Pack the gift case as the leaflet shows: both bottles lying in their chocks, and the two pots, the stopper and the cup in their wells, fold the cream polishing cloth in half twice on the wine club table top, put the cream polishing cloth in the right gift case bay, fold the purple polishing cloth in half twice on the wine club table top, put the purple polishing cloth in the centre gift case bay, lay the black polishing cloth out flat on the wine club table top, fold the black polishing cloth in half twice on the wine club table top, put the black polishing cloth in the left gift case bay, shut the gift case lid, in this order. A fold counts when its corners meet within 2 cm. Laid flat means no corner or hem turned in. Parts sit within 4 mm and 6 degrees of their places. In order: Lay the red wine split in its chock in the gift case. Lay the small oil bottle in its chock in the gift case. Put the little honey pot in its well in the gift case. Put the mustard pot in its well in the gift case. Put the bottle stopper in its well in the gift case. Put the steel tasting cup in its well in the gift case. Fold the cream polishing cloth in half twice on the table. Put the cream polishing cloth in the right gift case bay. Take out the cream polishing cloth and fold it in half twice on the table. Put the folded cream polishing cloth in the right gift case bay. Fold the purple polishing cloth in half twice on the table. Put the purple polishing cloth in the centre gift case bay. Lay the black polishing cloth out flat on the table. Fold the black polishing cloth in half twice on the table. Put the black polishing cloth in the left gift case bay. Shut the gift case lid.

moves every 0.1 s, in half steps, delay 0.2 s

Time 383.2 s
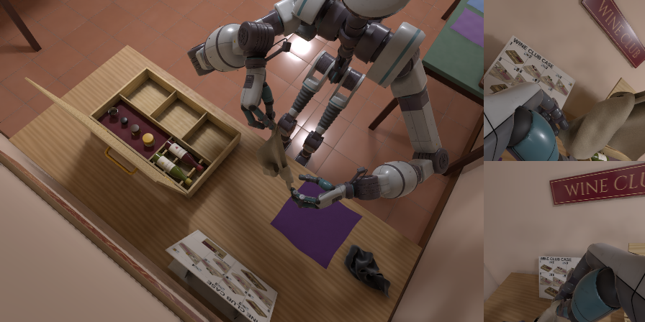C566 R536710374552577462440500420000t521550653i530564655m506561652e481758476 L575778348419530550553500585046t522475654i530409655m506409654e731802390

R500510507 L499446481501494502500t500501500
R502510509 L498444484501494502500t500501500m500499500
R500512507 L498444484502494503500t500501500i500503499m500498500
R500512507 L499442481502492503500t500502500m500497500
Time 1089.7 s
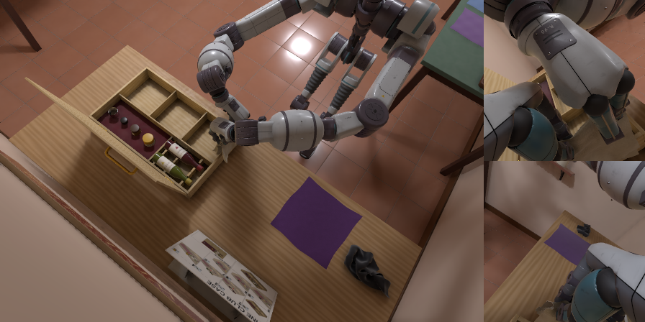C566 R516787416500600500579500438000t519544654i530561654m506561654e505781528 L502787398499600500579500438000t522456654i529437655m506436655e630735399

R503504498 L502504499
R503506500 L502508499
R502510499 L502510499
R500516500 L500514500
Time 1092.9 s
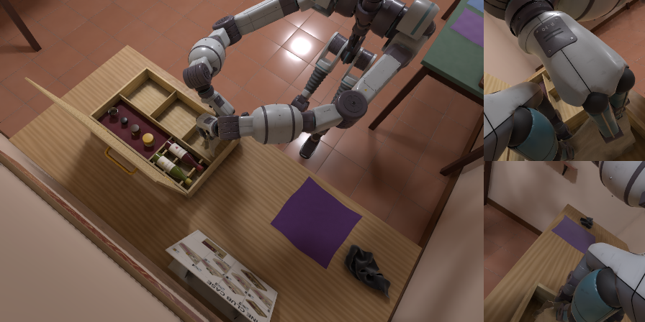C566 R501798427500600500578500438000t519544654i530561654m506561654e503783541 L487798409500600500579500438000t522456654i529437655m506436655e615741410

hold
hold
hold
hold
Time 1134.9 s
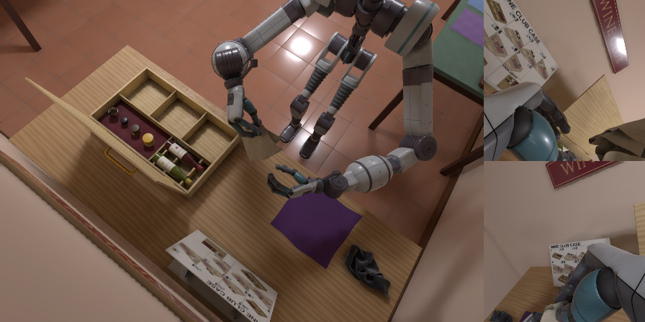C566 R531739383569562462451501413000t519544654i530560654m506561654e516786510 L555789365420498561561500580030t521467653i530417655m506417655e715797404

L490506507
hold
hold
hold
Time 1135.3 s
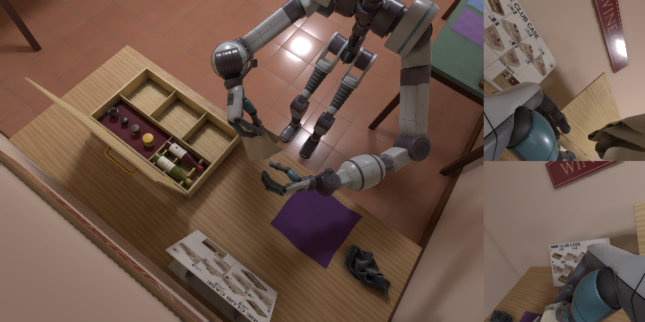C566 R531739383569562462451501413000t519544654i530560654m506561654e516786510 L550791367420496560560500580030t521467653i530417655m506417655e712799404

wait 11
R500492500 L499492498502500503500
R500482500 L498486497505500506500
R500472500 L498480497506500508500e488520514
R500468500 L498476497507500510500e484526519
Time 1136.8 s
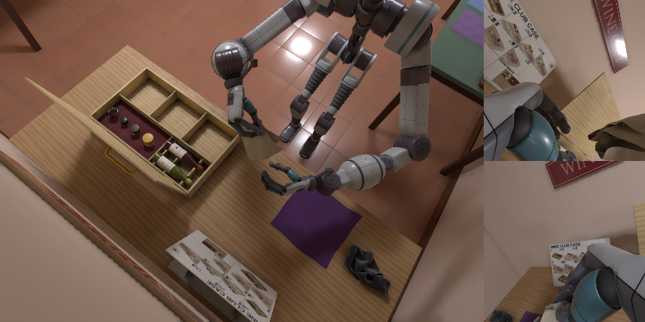C566 R531739383569562462451501413000t519544654i530560654m506561654e516786510 L550791367420495560560500580030t521467653i530417655m506417655e711800405

R500466500 L496472498507500510500e481526518
R498468501 L496474498507500510500
R498468501 L496470495508500511500
R498466501 L498472497508500511500
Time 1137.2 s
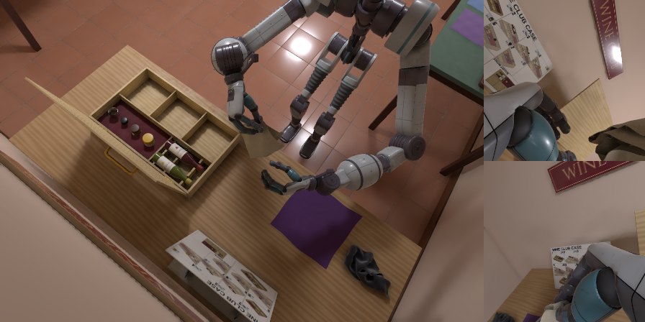C566 R531733383569562462451500413000t519544654i530560654m506561654e515782508 L549786367421488560560500580030t521467653i530417655m506417655e708804408

R500466500 L498472497508500511500
R500464500 L496472498508500511500e475526520
R501466502 L494472499508500511500e472526520
R500470500 L494474499508500511500e476522518
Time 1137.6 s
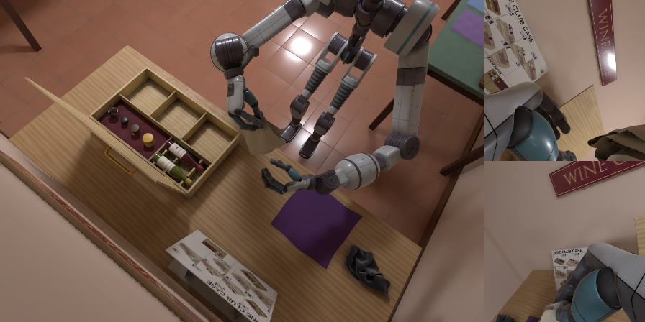C566 R531726383569562462451501413000t519544654i530560654m506561654e514778505 L549779366422479559560500580030t521467653i530417655m506417655e705807410

R500474500 L494472499510500510500e476518515
R500478500 L494474499511500512500e472522520
R500482500 L491474501511500515500e463530527
R500482500 L490474503511500515500e456534534
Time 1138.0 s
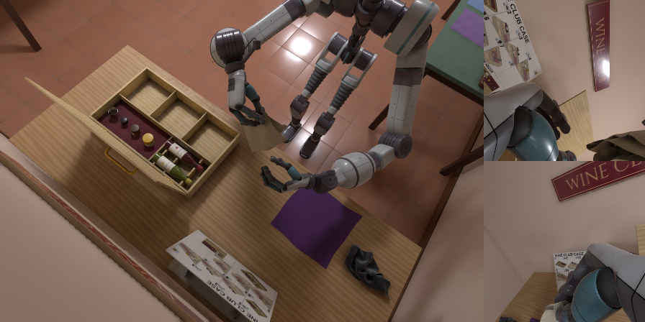C566 R531720383569562462451501413000t519544654i530560654m506561654e513773503 L548773366424469557560500580030t521467653i530417655m506417655e700812414

R500484500 L488474504511500515500e456532534
R498486501 L489474505512500516500e459526529
R500490500 L489474505512500516500e461524528
R500488500 L488472504512500516500
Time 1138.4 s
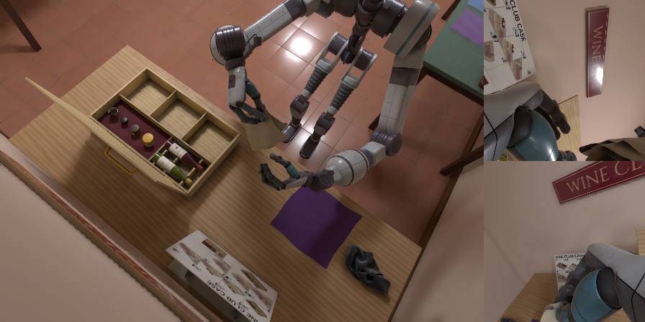C566 R531716383569562462451501413000t519544654i530560654m506561654e513771502 L546767366428458555560500580030t521467653i530417655m506417655e692818419

R500486500 L488472504512500516500e453524534
R500486500 L488476504512500513500e449526539
R500490500 L491480504510500510500e457520533
R502494499 L492484503506500508500e471510521
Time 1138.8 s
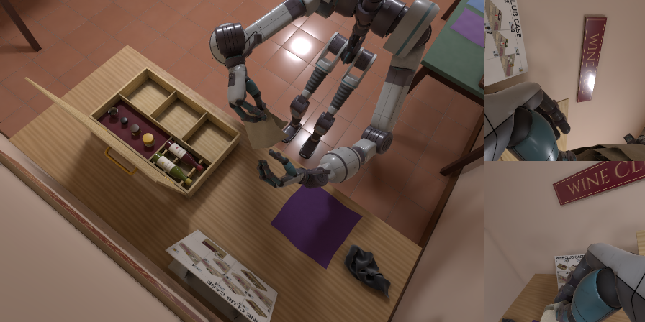C566 R531714383569562462451501413000t519544654i530560654m506561654e512769501 L544761366433446551561500580030t521467653i530417655m506417655e684822425

R502498499 Le487504509
hold
hold
hold
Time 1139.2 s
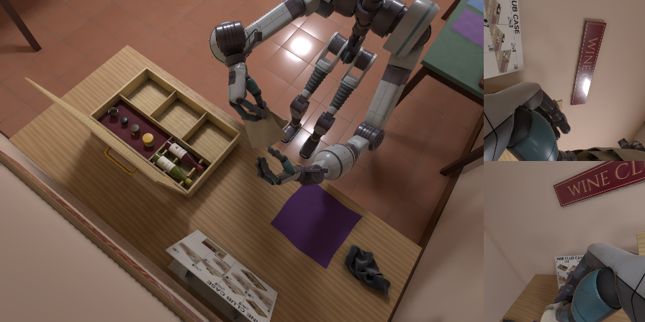C566 R531712383569562462451501413000t519544654i530560654m506561654e512768501 L542758367436440548561500580030t521467653i530417655m506417655e678825430

hold
hold
hold
hold
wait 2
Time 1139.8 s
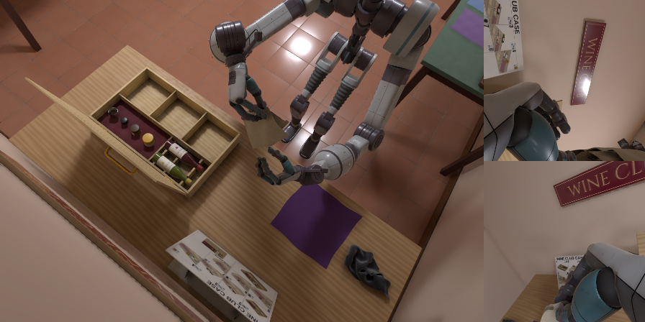C566 R531712383569562462451501413000t519544654i530560654m506561654e512768501 L542758367436440548561500580030t521467653i530417655m506417655e678825430

hold
hold
hold
L495494504
L489490508
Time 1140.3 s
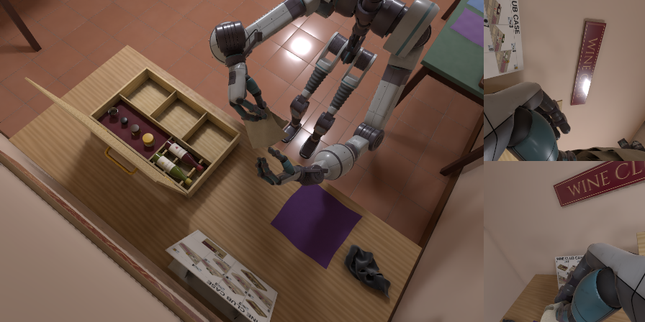C566 R531712383569562462451501413000t519544654i530560654m506561654e512768501 L543758367436440548561500580030t521467653i530417655m506417655e678825430

L484486512
L481486514
L482482513
L484482512
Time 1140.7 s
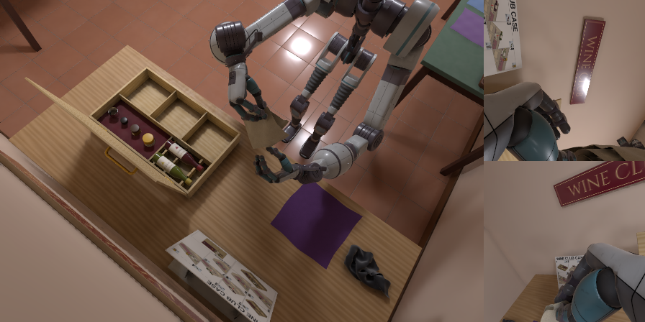C566 R531712383569562462451501413000t519544654i530560654m506561654e512768501 L540756369436440549561500579030t521467653i530417655m506417655e677824429

L487486509
L487490507t500498500i500502500m500502500
L491496501t501496500m500501500
L493498497t501493499i500504499m500502499
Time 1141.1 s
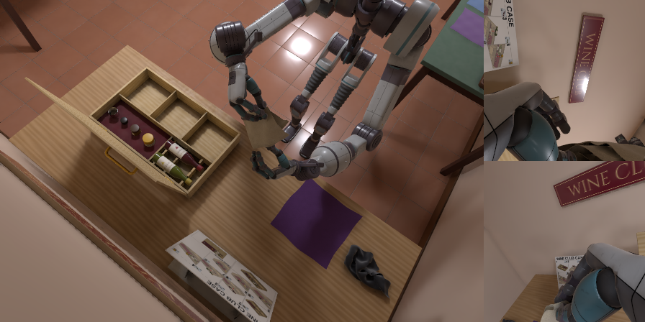C566 R531712383569562462451501413000t519544654i530560654m506561654e512768501 L537753371436440548561500580030t521467653i530417655m506417655e675823429

L495500494t500498500i500502500m500503500
L495498494t500498500m500501500
L494500492t500495499i500503500m500502500
L493500490t500499500i500502500m500502500
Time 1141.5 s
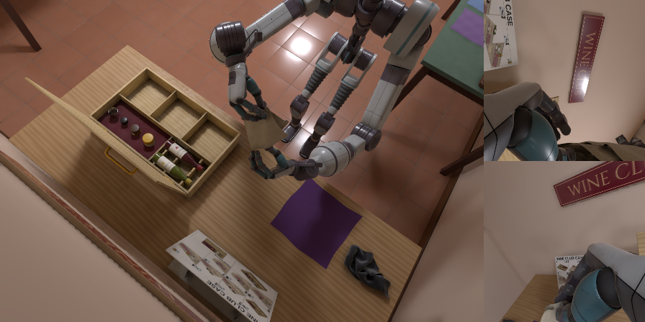C566 R531712383569562462451501413000t519544654i530560654m506561654e512768501 L536752370436440548561500579022t522462653i530420654m506420654e673823428

L491500491t500498500i500504500m500505500
L491498491i500501500m500501500
L491498491t500501500m500501500e492494496
L491498491t500498500i500503500m500503500e494494495
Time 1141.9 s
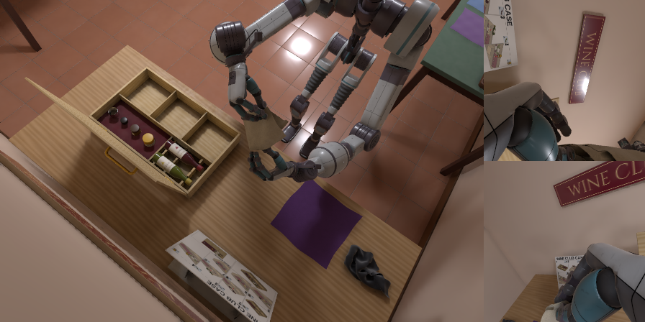C566 R531712383569562462451501413000t519544654i530560654m506561654e512768501 L534752369436440549561500579017t522460653i530423654m506423654e671822428

L491498494t499500500i501500500m500501500e492496496
L492498496t500496499i500503499m500501499e493496497
L494498495t500499500i500502500m500502500e494496499
L495498496t500501500i499500500m499500500e496496498
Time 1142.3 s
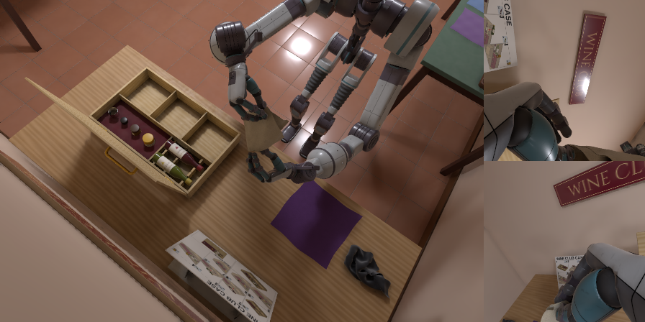C566 R531712383569562462451501413000t519544654i530560654m506561654e512768501 L532752367436440548561500579014t521459653i530425654m506424654e669821427

Lt500496500i500502500m500502500e499500498
Lt500501500i500500501m500501500
Lm501500500
Lt500497499i500503499m500502499
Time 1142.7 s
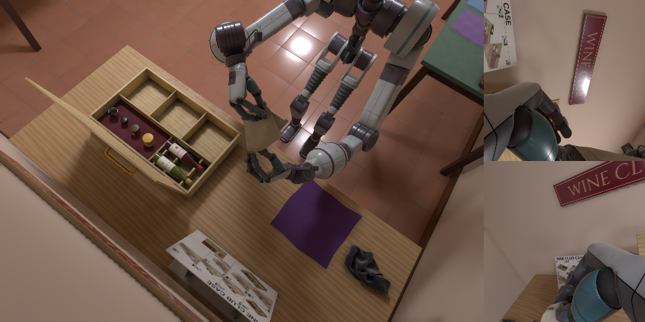C566 R531712383569562462451501413000t519544654i530560654m506561654e512768501 L531751366436440548561500580011t522457653i530426654m506425654e668820426

Lt500500501i500502499m500501500
Lt500501500i500503499m499500500
Lt500497499i500504499m500501500
Lt500501501i500498501m500499501
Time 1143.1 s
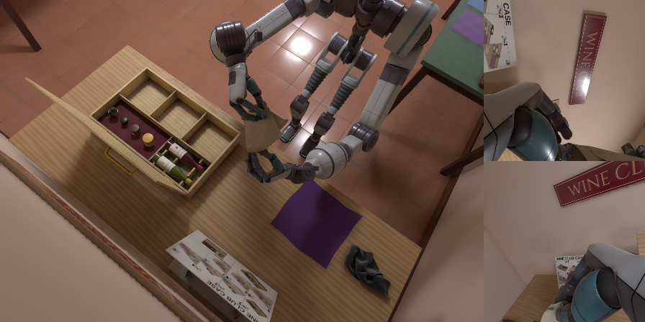C566 R531712383569562462451501413000t519544654i530560654m506561654e512768501 L531751366436440548561500580009t522457653i530429654m506427654e668820426

Lt500500501i500498500
Lt500496499i500501500m500501500
Lt500499500i500499500m500501500
hold
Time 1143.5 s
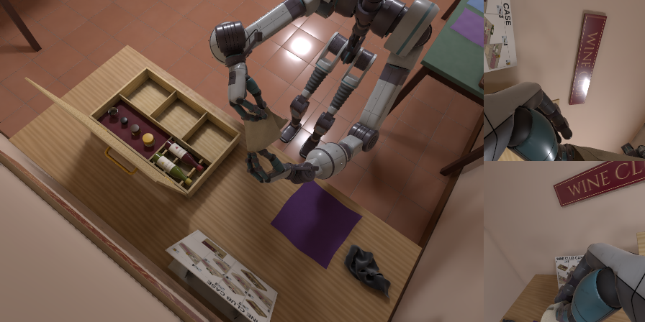C566 R531712383569562462451501413000t519544654i530560654m506561654e512768501 L531751366436440548561500580010t521457653i530428654m506426655e668820426

Li500498501
hold
hold
hold
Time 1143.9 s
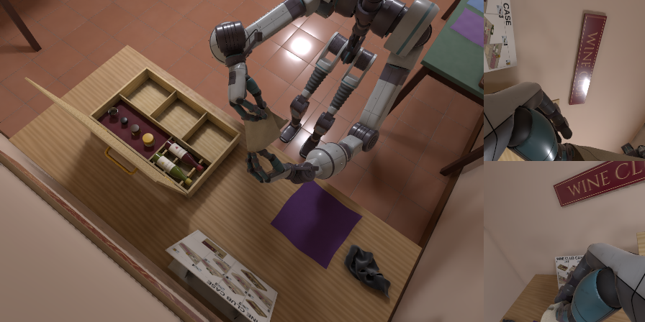C566 R531712383569562462451501413000t519544654i530560654m506561654e512768501 L531751366436440548561500580009t521456653i530427655m506427655e668820426

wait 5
L497496502t500501500i500499500m500499500
L495492506t500503500i500497500m500497500
L494490512
L496490515
L498490518
